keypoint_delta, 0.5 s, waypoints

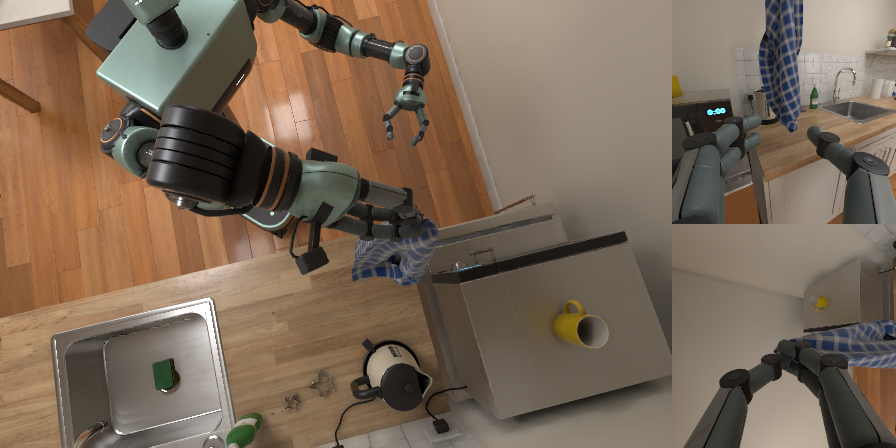R 87 406 73, 88 44 -16, -46 87 -18, 0, tips 0 0 144, 12 2 146, -12 4 147. L 190 956 410, -21 1 -98, -98 7 21, 50, tips 0 34 145, 12 -33 147, -12 -33 147. Camera 1225, 0 99 17, 100 0 0

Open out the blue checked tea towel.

R492509500508481512512477497t500530477i500475484m500473483 L500499500495501500504500498t500500500i500500500m500500500
